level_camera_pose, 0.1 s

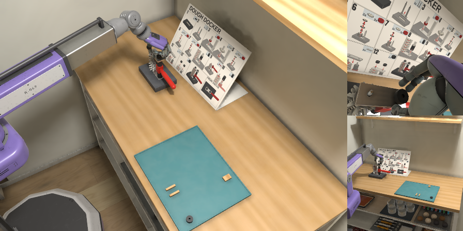R -62 1012 1160, -1 100 -2, 100 1 6, 33, tips 15 23 122, 24 71 123, 6 71 123, -8 32 78, -18 32 71. Base. Camera 1172, 0 78 63, 100 0 0
R485753540499600498600501506033t500500500i500500500m500500500r500500500l500500500 B500500500

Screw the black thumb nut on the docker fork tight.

R485753540500600500586500552033t499499500
